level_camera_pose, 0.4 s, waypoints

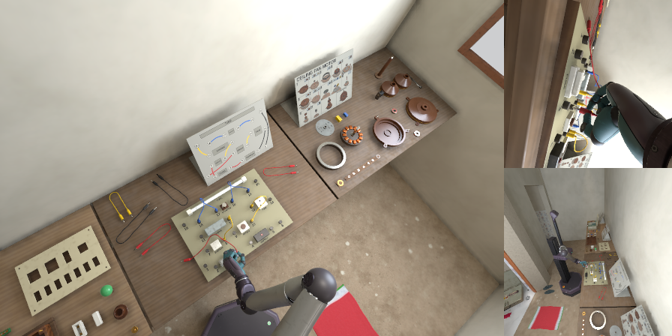R 47 1252 151, 27 43 86, -94 -6 33, 1, tips 18 35 106, 19 56 108, 6 45 63, -10 43 56, -21 42 51. Base. Camera 1323, 8 91 40, 100 -9 0
R512813288527543586406494533001t500500500i500500500m500500500r500500500l500500500 B500500500

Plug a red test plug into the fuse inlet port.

R512814288528543586406494533000t500505498i501495498
